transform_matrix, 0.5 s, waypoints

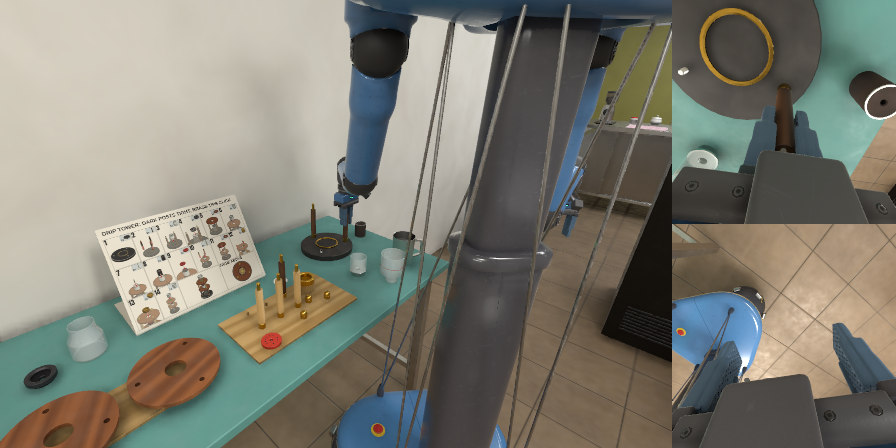R 295 -446 174, 0 0 -100, 0 -100 0, 94. L 570 214 112, 0 0 -100, 67 -74 0, 19. Base. Camera -678 364 662, 91 -8 -41, -8 -100 1
right matrix: 1.000 -0.001 0.001 0.295 -0.001 -1.000 -0.001 -0.446 0.001 0.001 -1.000 0.174; gripper: 0.094
left matrix: 0.741 0.671 -0.001 0.570 0.671 -0.741 0.001 0.214 0.000 -0.001 -1.000 0.112; gripper: 0.019
base: 0.000 0.000 0.000

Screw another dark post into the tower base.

right matrix: 1.000 -0.002 0.002 0.296 -0.002 -1.000 -0.002 -0.446 0.002 0.002 -1.000 0.174
left matrix: 0.933 -0.361 0.000 0.572 -0.361 -0.933 0.001 0.214 0.000 -0.001 -1.000 0.111; gripper: 0.000
